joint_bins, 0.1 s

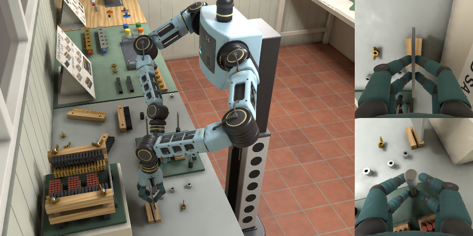R joints 68 1 -119 84 -152 22 -37, 375 195 58, 20 68 -71, 96 -28 0, 17, tips 19 -17 131, 19 16 131, -19 15 130, -19 -16 131. L joints 60 72 -85 99 -104 68 29, 430 375 95, 0 0 -100, 100 -2 0, 0, tips 19 7 130, 19 -9 131, -19 -8 131, -19 7 131. Torso joints 860. Base. Camera 564 1303 1115, -20 -78 -59, -97 25 -1

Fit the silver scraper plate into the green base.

128 130 129 131 127 130 128 79 128 128 128 128 128 129 128 129 128 128 127 129 134 132 133 136 132 138 130 1 128 128 128 128 128 128 128 128 128 128 128 128 128 128 128 128
